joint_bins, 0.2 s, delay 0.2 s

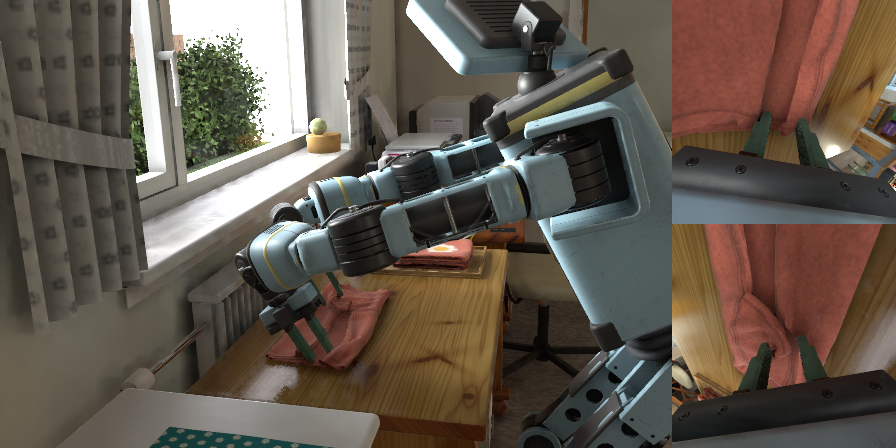R joints 103 -12 -95 16 92 -101 -82, 564 -70 38, -41 -16 -90, 84 32 -44, 34. L joints 102 23 -95 60 102 -98 -53, 510 197 29, -52 0 -85, -85 0 52, 32. Torso joints 396. Base. Camera 123 1335 586, 28 -93 -25, -96 -27 -5

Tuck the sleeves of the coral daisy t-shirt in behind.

132 149 132 171 127 140 155 91 132 136 130 146 123 135 136 86 128 128 128 128
